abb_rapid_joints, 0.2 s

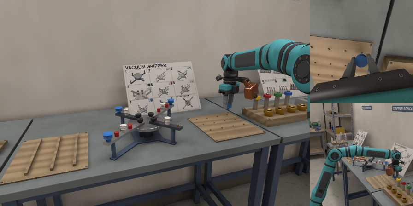R joints 19 19 81 0 80 146, 804 -248 54, 0 1 -100, 26 -96 -1, 32. Camera -25 487 412, 89 -35 -30, -37 -93 -2
MoveAbsJ [18.5,18.6,81.4,0.4,79.8,146.0], vmax, fine, tool0;
g_MoveTo 31.6;

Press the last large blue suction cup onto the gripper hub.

MoveAbsJ [16.9,16.4,83.2,0.5,79.8,146.2], vmax, fine, tool0;
g_MoveTo 22.0;
